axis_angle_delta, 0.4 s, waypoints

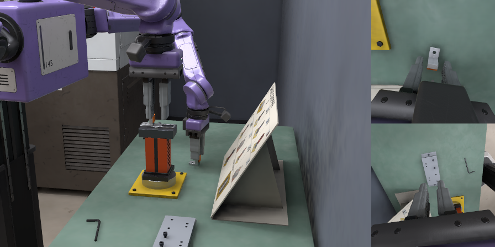R 541 -330 332, 0 0 -100, -99 -12 0, 19. L 487 182 41, -1 0 -100, 6 100 0, 38. Base. Camera 838 -1147 593, -27 91 -31, 96 28 0

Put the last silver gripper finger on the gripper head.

right position: 0.0 0.0 0.0; rotation: 1.00 0.00 -0.10 0.7
left position: 0.0 0.0 -1.4; rotation: 0.28 -0.06 0.96 0.4
base: 0.0 0.0 0.0
